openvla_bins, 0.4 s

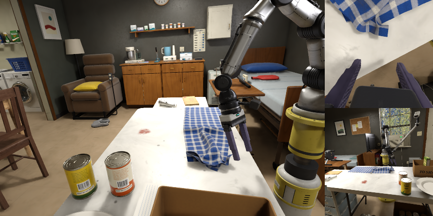R 267 147 570, 28 96 3, 80 -25 55, 64. Camera 419, -6 -94 -34

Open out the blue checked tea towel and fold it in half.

104 123 135 144 104 138 193
